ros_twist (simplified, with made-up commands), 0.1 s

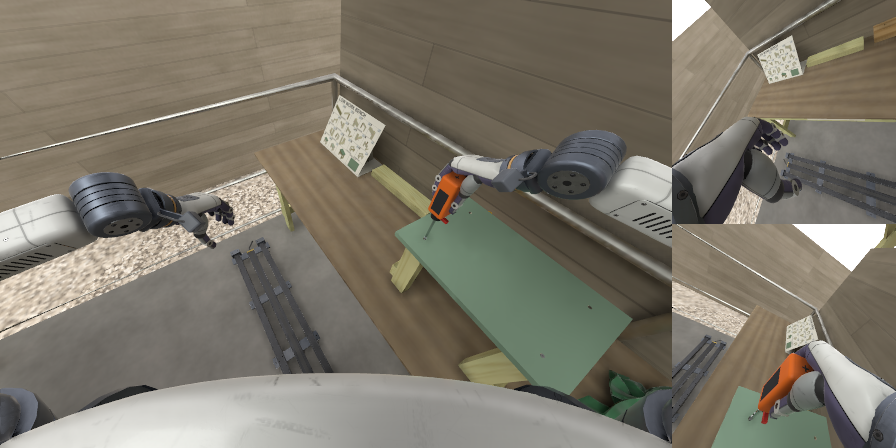R 486 -243 483, 11 19 -98, 91 38 18, 38, tips 8 12 127, 20 64 127, -2 65 132, -10 41 57, -22 41 52. L 436 275 417, 0 0 -100, -96 27 0, 54, tips 15 -13 125, 21 -81 126, 4 -82 125, -13 -81 122, -27 -84 109. Base. Head 0 52. Camera 121 2 846, 62 0 -79, 0 -100 0

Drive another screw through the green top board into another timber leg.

right_twist: {linear: {x: 0.000, y: 0.000, z: 0.000}, angular: {x: 0.00, y: 0.00, z: 0.00}}
right_gripper: {position: 0.023}
right_thumb: {thumb_x: 0.000, thumb_y: 0.000, thumb_z: 0.000}
right_index: {index_x: 0.000, index_y: 0.000, index_z: 0.000}
right_middle: {middle_x: 0.000, middle_y: 0.000, middle_z: 0.000}
right_ring: {ring_x: 0.000, ring_y: 0.000, ring_z: 0.000}
right_little: {little_x: 0.000, little_y: 0.000, little_z: 0.000}
left_twist: {linear: {x: 0.000, y: 0.000, z: 0.000}, angular: {x: 0.00, y: 0.00, z: 0.00}}
left_gripper: {position: 0.054}
left_thumb: {thumb_x: 0.000, thumb_y: 0.000, thumb_z: 0.000}
left_index: {index_x: 0.000, index_y: 0.000, index_z: 0.000}
left_middle: {middle_x: 0.000, middle_y: 0.000, middle_z: 0.000}
left_ring: {ring_x: 0.000, ring_y: 0.000, ring_z: 0.000}
left_little: {little_x: 0.000, little_y: 0.000, little_z: 0.000}
cmd_vel: {linear: {x: 0.000, y: 0.000}, angular: {z: 0.00}}
head: {pan: 0.00, tilt: 0.00}
